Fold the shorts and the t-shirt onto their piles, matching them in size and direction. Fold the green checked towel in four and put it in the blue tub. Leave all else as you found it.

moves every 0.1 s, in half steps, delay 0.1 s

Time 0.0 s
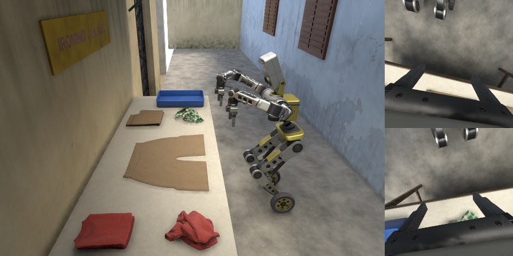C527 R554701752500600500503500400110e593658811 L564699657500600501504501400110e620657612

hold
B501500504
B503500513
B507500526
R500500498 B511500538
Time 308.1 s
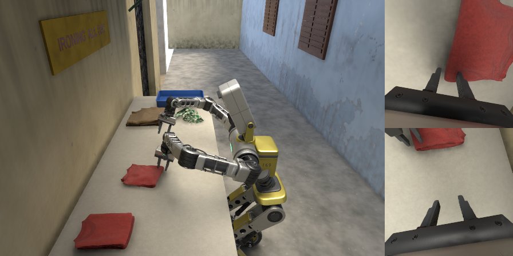C527 R448700616470593480406474520044e523668665 L450728561476597505405476520036e490663492

hold
L500504500
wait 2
L500502500
L500504500
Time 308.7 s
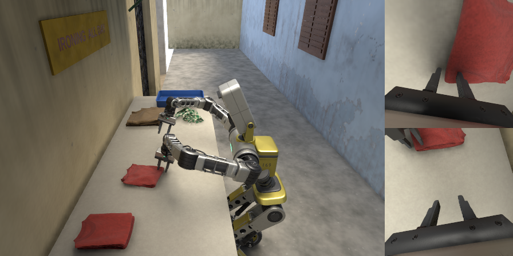C527 R448700616470593480406474520044e523668665 L450730561476597505405475520036e490665492

L500508500
L500508500
L500508500
L500508500
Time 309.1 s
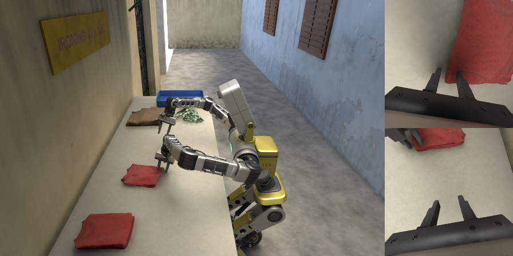C527 R448700616470593480406474520044e523668665 L450731561476597505405475520036e490665492

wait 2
L498508500500500498495
L496508501500500498490
hold
L496506501500500502495
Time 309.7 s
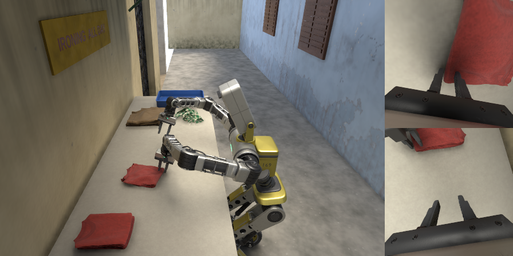C527 R448700616470593480406474520044e523668665 L450731561477597505405476520027e490666492

L494506501
L496506499500500500493
L496506499
L496508501500498498494
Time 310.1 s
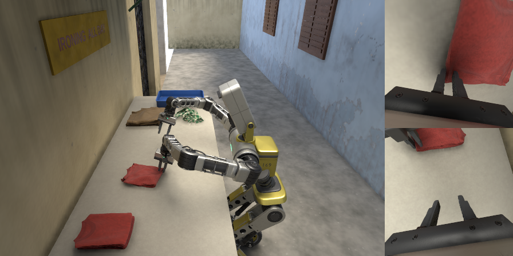C527 R448700616470593480406474520044e523668665 L449731561475597506405475520017e490666492

L496508501
L496510499498500499493
L492510500500500498493
L492512500500500498495
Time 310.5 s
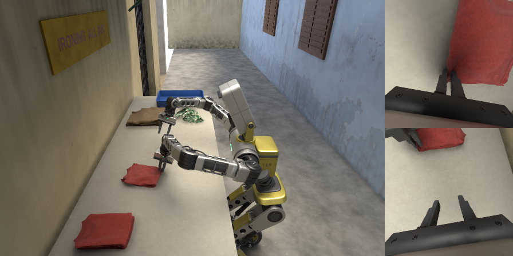C527 R448700616470593480406474520044e523668665 L448731561476597505405475520009e489666493

L494514499498500499495
hold
L497512495
hold
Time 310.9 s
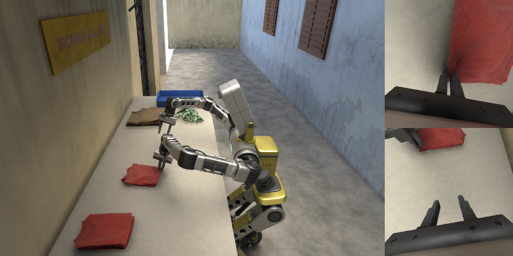C527 R448700616470593480406474520044e523668665 L447731562476597505405475520008e489666494

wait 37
L501504494
L506496492
L518494489500508500500
L532494488500516500500
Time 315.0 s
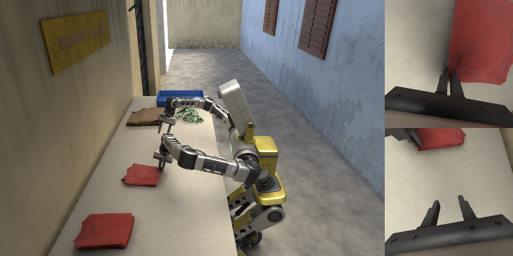C527 R448700616470593480406474520044e523668665 L449729561476597506406475522007e490665492

L543494483500522498500
L549498482500526498500
L550500478500528500500
L550500476500526500500
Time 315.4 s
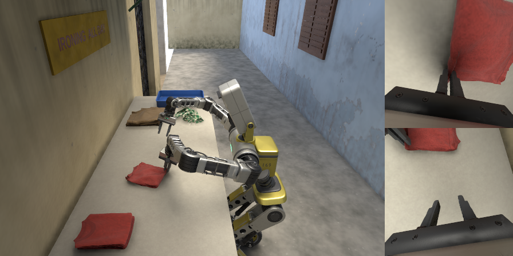C527 R448700616470593480406474520044e523668665 L459729557477597510411475539007e491663483

L549500474500526498500
L546502470500526498500
L546502468500526498500
L543502467500526498500e516494457
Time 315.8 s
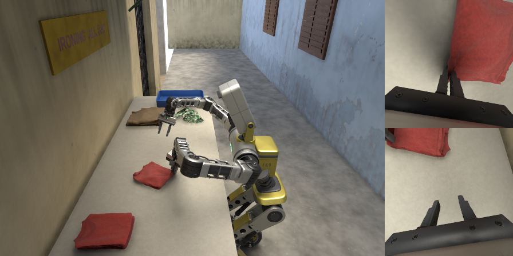C527 R448700616470593480406474520044e523668665 L470729550480597514421475556007e494663473

L543502463500526498500e518496456
L540502462498524500500
L535500465498524500500
L529500468500522498500
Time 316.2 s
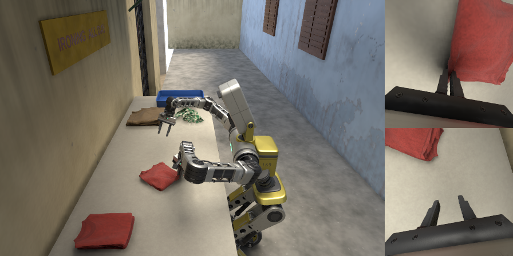C527 R448700616470593480406474520044e523667665 L478729543482597517431475568007e497662465

L522502472500516498500
L516502480500510498500
L508502490
L503502497
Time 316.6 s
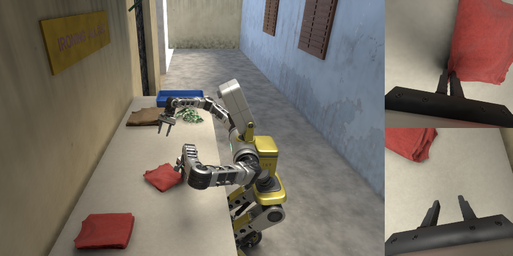C527 R448700616470593480406474520044e523667665 L482729538485597519439475575007e501664457

L502502500498502500500
hold
hold
hold
L506500490500504500500
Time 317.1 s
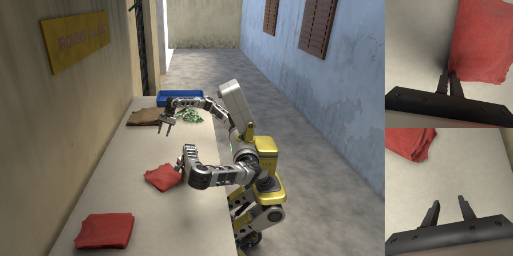C527 R448700616470593480406474520044e523667665 L482729538484597519439476576007e501664457

L514500480500510500500
L520500471500516498500
L524502461500522498500
L526502453500526500500
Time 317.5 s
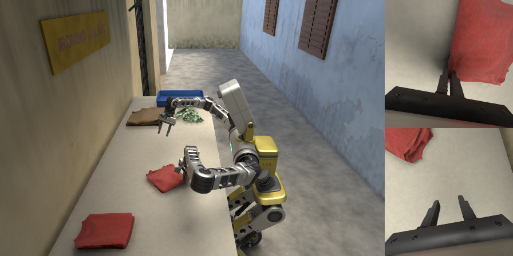C527 R448700616470593480406474520044e523667665 L486729532487597520448476582007e505666450

L526502446500528500500
L525500442500528498500
L523500441500528498500
L518502440498530500500
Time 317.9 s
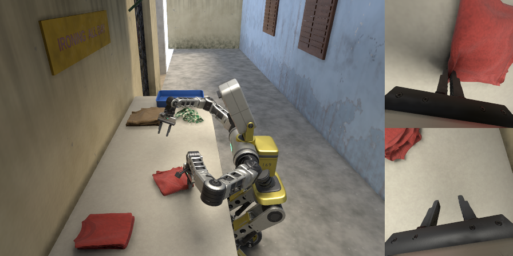C527 R448700616470593479406474520044e523667665 L492729519492597523467475591007e516670438

L514502439498530500500
L510500438500530498500
L506500439500530498500
L504502439498528500500
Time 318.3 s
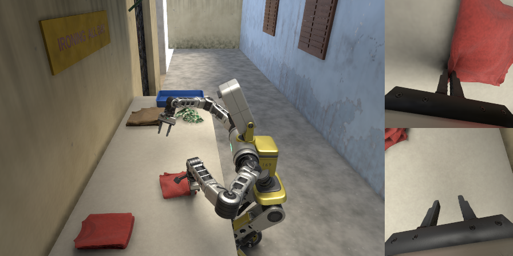C527 R448700616470593480406474520044e523667665 L494729506497597525488475596007e529676429

L503502437498528500500
L501500436500530500500
L495500437500530500500
L491502438498530500500
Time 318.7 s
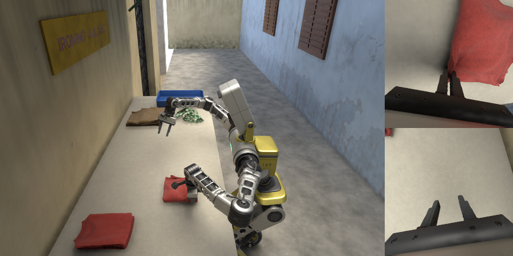C527 R448700616470593480406474520044e523667665 L494729494502597525507475597007e538680425

L487502439498530500500
L484500440500530500500
L482500443500528500500
L481502447498526500500
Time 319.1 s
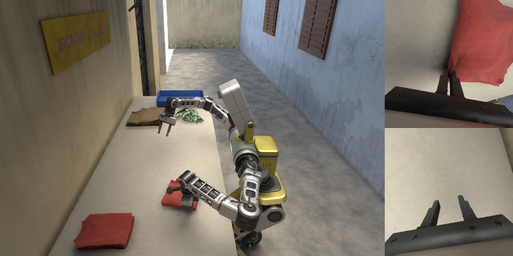C527 R448700616470593480406474520044e523667665 L491729479508597524530475592007e544682423

L479502454498524500500
L481500463498520500500
L488500474498514500500
L493500487
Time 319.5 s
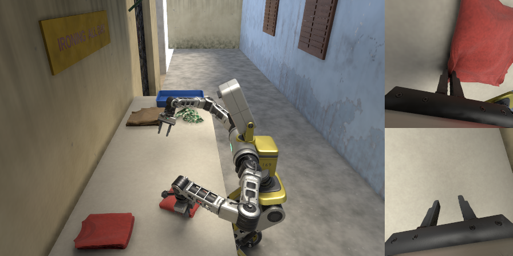C527 R448700616470593480406474520044e523667665 L487729471511597522542475587007e543682423

hold
hold
hold
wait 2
L500502500500502500509
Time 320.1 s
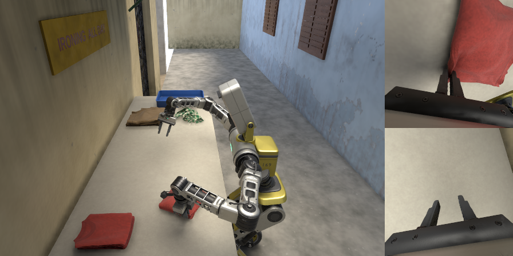C527 R448700616470593480406474520044e523667665 L487729470511597522543476587007e543682423

hold
L500500500500500500507
hold
hold
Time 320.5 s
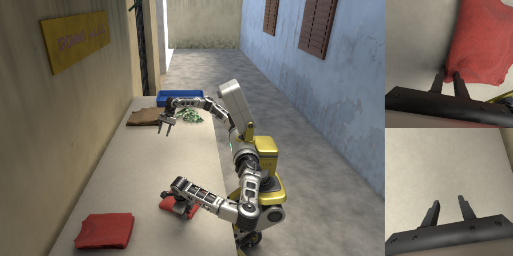C527 R448700616470593480406474520044e523667665 L487729470511597522544476587023e543682423

hold
L500500500500500500507
hold
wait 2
R501500496504496499500 L497486497
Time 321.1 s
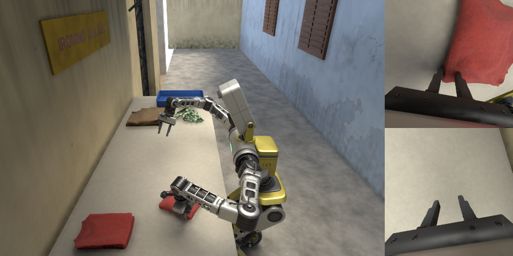C527 R448700616470593480406474520044e523667665 L487729470511597522544476587030e543682423

R502500491508490500500 L496472491
R503500485511484502500 L496458493500500502500
R505500478515480503500 L498450499
R506502474519476502500 L501444512503498503500e499484502
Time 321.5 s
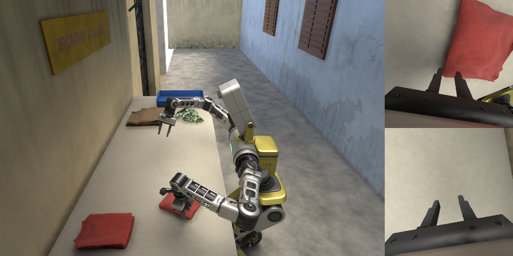C527 R449700612471594484404472507044e521666663 L486720469510597522544476586030e542681423

R507504469520474499500 L502444526503498505505e495480503
R509504467520474499500 L505452540504498507500
R509504467520474499500 L507462548504498507500
R508504465516474496500 L508470551504500507500
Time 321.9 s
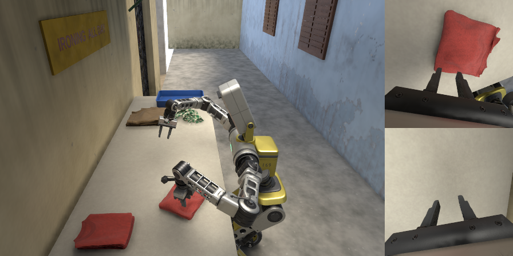C527 R451701605474596494405473484044e516663657 L487709477505597525544476587035e541677424

R510506465510474489500 L507480556504500507500
R510508465504474485500 L507488562503500505500
R510508465501474479500 L507490570504500507500
R512508466499474478500 L508492576506502507500
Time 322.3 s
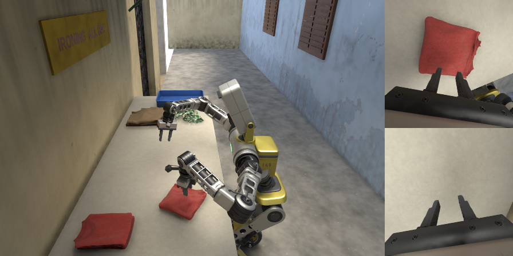C527 R453702598486599494408485463044e511663651 L489706491499596527545476586035e536674426

R512508466499474478500 L507494581505502505500e465472519
R513508468501476477500 L508494584503502505500e461466524
R513508468501476477500 L508496584504502507500e458468529
R514506472502476481500 L508498583506500509500e458472533
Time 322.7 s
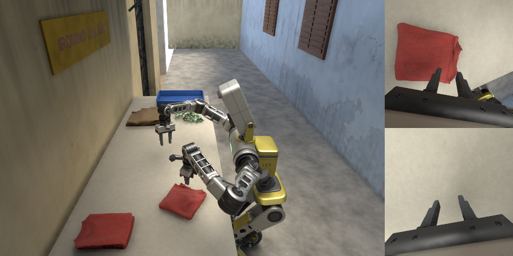C527 R456704590505600493416500446044e505663643 L491705509495595530548476585035e527667432

R514506474500478484500 L508500583506500509500
R517508475500480484500 L508500584506502509500
R517506477501480485500 L507502587506502509500
R518506479501480487500 L508504584506500509500
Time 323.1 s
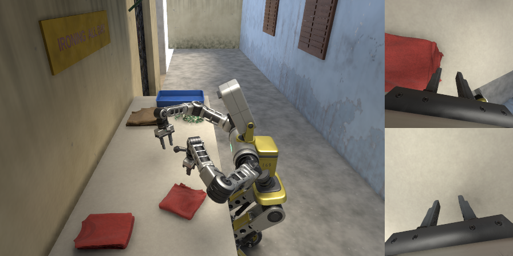C527 R459705585517599495425509435044e502664638 L492705526490594533550476583035e520663438

R518506481502482489500e491496480 L508504584506500509500e460466555
R518506481502482489500e495490479 L508506584506502509500
R519504483501482487500e497486478 L508506583506502509500
R518504488499484488500e498488482 L506508577506500509500
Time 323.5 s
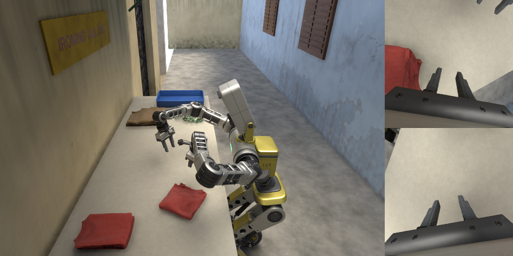C527 R463707581527596500438517423044e499663631 L494706547484591537552476582035e508654455

R516504490500486490497e499492486 L506508568506500507507
R513504493501490494500e497494488 L506506552503500505500
R507502494501492496500e500492492 L503504536503500503500
R503500497 L501502520
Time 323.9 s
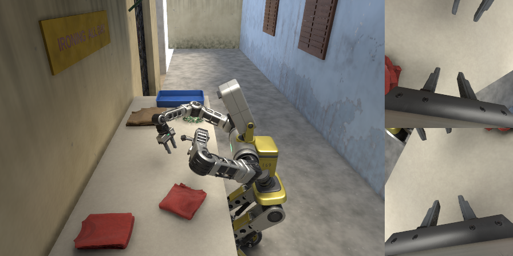C527 R466708579532595503446521418044e499661628 L495707559480590540553476581042e503650466

hold
hold
hold
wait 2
B499500502
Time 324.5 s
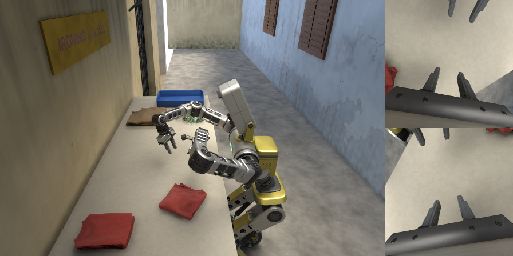C527 R466707579533595503446521418041e499661628 L495708560480589540553476581042e502650466

B498500506
B497500513
B495500521
B493500528
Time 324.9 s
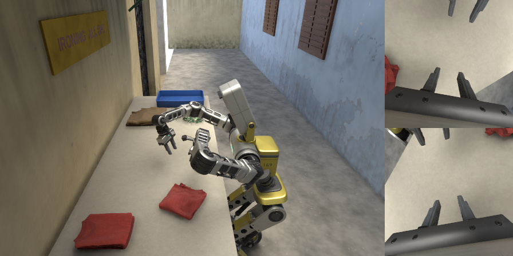C527 R466708575532594504449521416041e497661625 L496708557478589539550476583042e507650464

R501500498 L501500498 B491500534
B490499540
B489499546
B487499552
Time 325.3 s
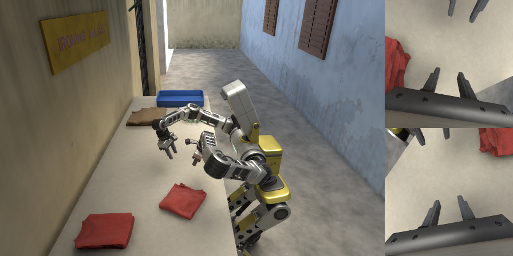C527 R469708561532594508460521411041e493661615 L501708547474589536540476589042e523650456

B486500557
B484500562
B483499567
B482498571
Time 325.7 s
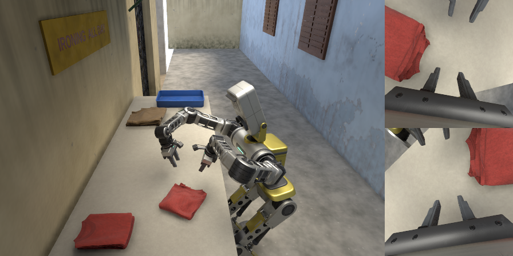C527 R476708541530594514478521405041e489661599 L510708533467589531522476594042e548650448

R500500498 B482498574
B481499576
B480499579
B480499581
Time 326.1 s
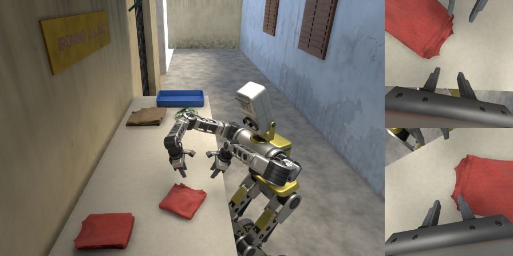C527 R489708518526594520501521402041e489661577 L524708519461589522499475597042e582650445

B480498582
L500500498 B480498582
B479498582
B479499581
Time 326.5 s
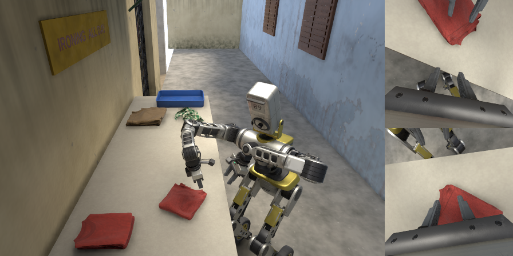C527 R509708498520594526525521406041e494661555 L543708507457589512475476594042e617651450

B480499580
B481499578
B481498576
B482498573
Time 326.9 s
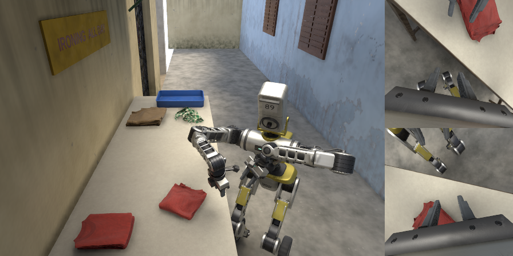C527 R532708484513594530547521414041e504661536 L563708501455589501453475585042e649651464

B483499569
B484499565
B485499561
R499500502 B486499556
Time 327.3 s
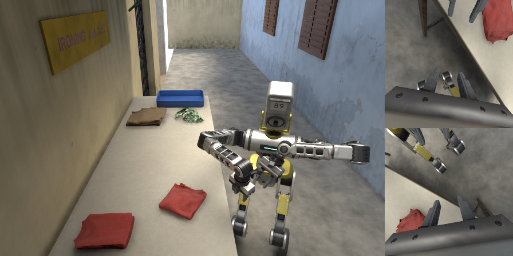C527 R552708477507594532562521424041e513661525 L578708500456589493438475575042e667651477

R498500500 L498500500 B487500550
B489500544
B491500538
B492500531
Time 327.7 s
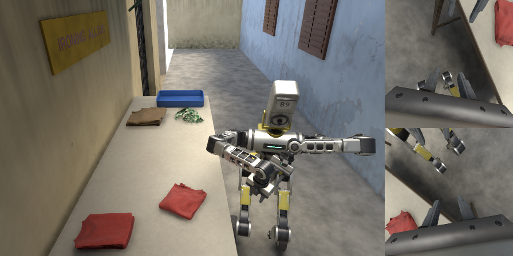C527 R569707475502595533574521436041e525661514 L592708501458589486427476564042e686651495

R498500500 B494500524
B496500518
L498500500 B497500511
B499500505
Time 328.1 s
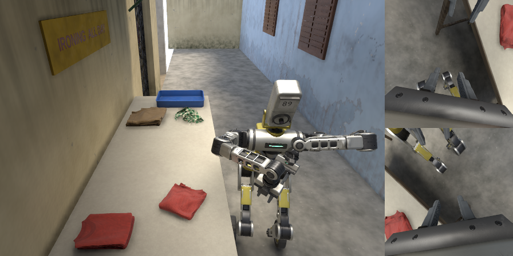C527 R576708475500595533577521440041e529661511 L597708502458589483423476559042e691650502

B505500501
B514500499
R500502498 B525500499
B535500500
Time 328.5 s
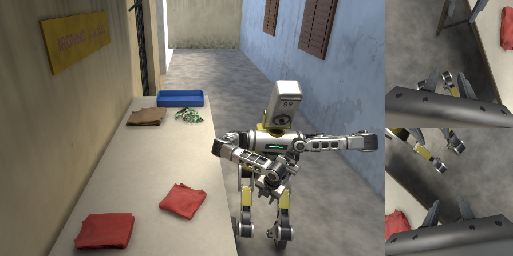C527 R575707469500595532577521440041e528661506 L596707497458589483423476559042e690650496

B543500500
B550500500
B556500500
B561500500
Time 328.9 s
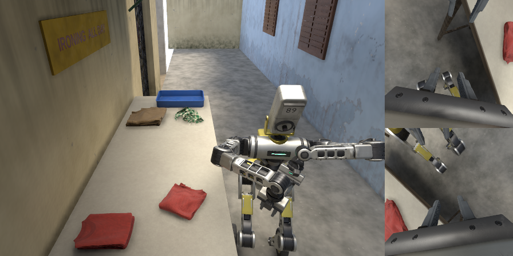C527 R573707451500595532577521440041e526661491 L594707479459589483423476559042e688650481

B565500500
B566500500
B566500500
B564500500
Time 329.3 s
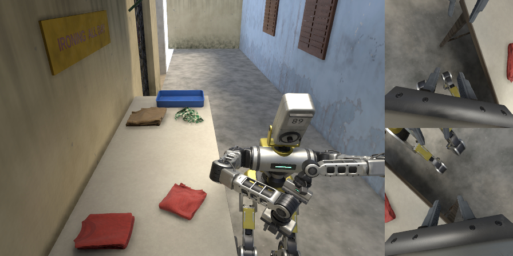C527 R569708422500595533577521440041e523661462 L591708450459589483423476559042e685650453

B561500500
B557500500
B551500500
B543500499
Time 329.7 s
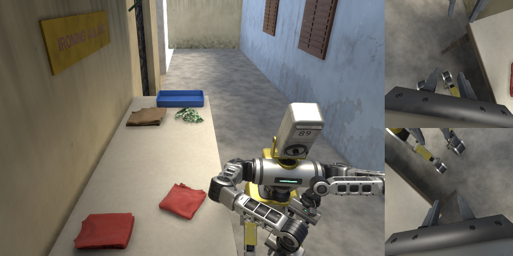C527 R566708396500594533577521440041e520661435 L588708423459589483423476559042e682650426

B535500499
B526500500
B516500500
hold
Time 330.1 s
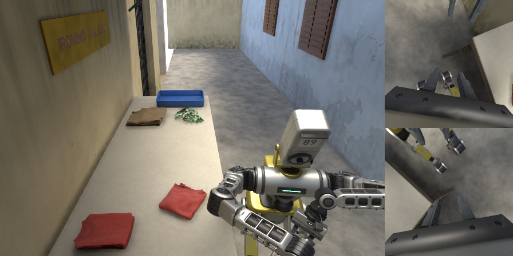C527 R564708381500594533577521440041e518661418 L586708408458589483423475559042e679650408

B501500496
B501500490
B502500482
B503500474
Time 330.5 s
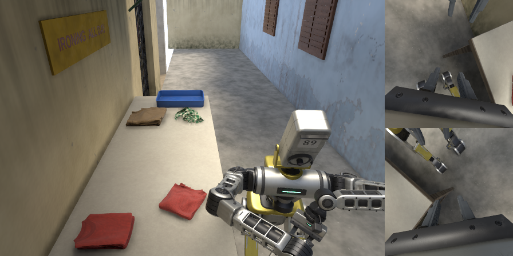C527 R562708381501595533576521438041e517661419 L584708409458589484425476561042e678650407

R498500500 B504500467
R498500500 B505500460
R498500500 L498500500 B506499454
L498500500 B506499448
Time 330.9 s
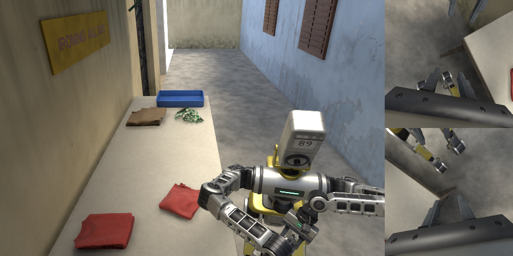C527 R548708385505595532567521429041e507661429 L573708410456589490433476570042e666650395

B507500442
B507500437
R500500500 B508500433
B508499428
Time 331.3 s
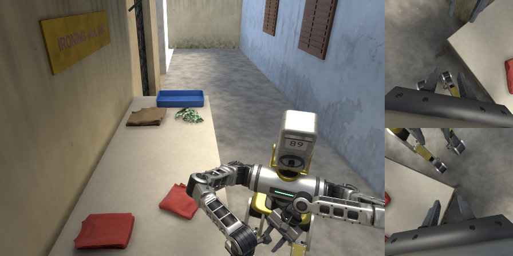C527 R529707394511595531552521417041e497661445 L558708413455589498448476582042e646650381

B509499425
B509499422
L500500500500502500500 B509500420
R500500502 B509500419
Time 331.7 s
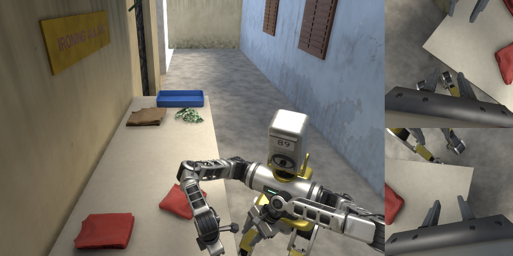C527 R507708411518595527531521407041e489661467 L541708422456589509469476592042e618650370

B509499418
B509499418
B509499419
R500500500 B509499421
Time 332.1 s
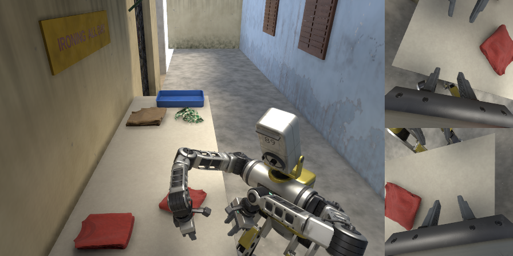C527 R490708433524595522507521402041e486661493 L525708436460589520494476597042e587651365

B509499423
B509500425
B508500428
B508500432
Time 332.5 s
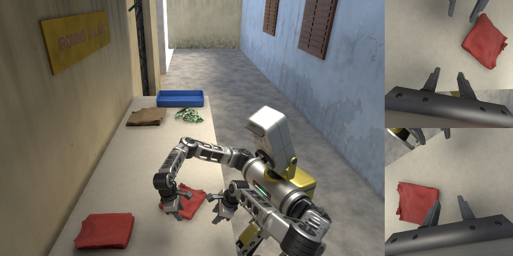C527 R479708457529595516484521403041e489661516 L514708451466589529516476596042e558651368

B507499437
R500500498 B506499443
B506500449
B505500454
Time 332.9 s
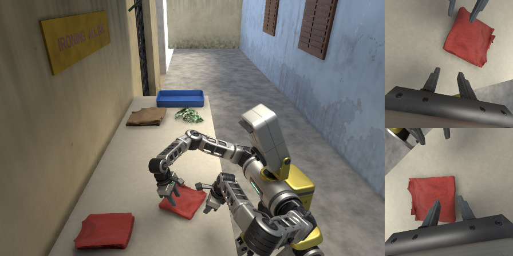C527 R475708476531595510467521408041e496661532 L508708465471590534533476591042e537651375

B505500461
B504500468
R500500498 B503500475
B502500482
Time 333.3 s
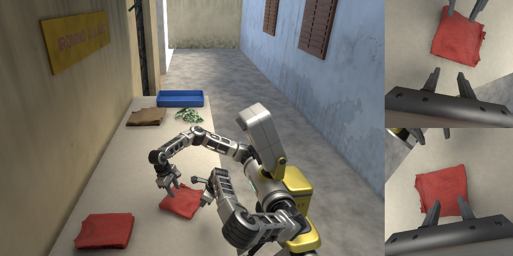C527 R474708488532595507458521412041e500661541 L506708473475589537543476587042e525651381

L500500498500498502500 B501500489
R500500498 L500500498
L502500500500500500500
L500500500
